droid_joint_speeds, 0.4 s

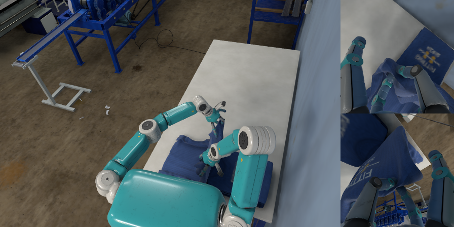R joints 155 38 -144 137 -13 4 130, 331 -89 301, 21 36 -91, 5 93 37, 1, tips 0 -9 121, 75 0 122, 0 6 119, -75 0 122. L joints 94 7 -63 40 -87 64 -52, 595 -121 303, 22 -50 -84, -24 -86 45, 2, tips 0 5 121, 76 0 122, 0 -10 120, -85 0 118. Torso joints 510. Base. Camera -340 -234 1425, 62 27 -74, 29 -95 -11

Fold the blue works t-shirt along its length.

[0.20, 0.13, 0.01, -0.05, 0.01, 0.27, 0.04, 1.00, 0.000, 0.000, 0.000, 0.000, 0.000, 0.000, 0.000, 0.000, 0.000, 0.000, 0.000, 0.000, 0.13, 0.03, 0.05, -0.03, 0.04, 0.11, 0.01, 1.00, 0.000, 0.000, 0.000, 0.000, 0.000, 0.000, 0.000, 0.000, 0.000, 0.000, 0.000, 0.000, -0.074, 0.000, 0.000, 0.000]
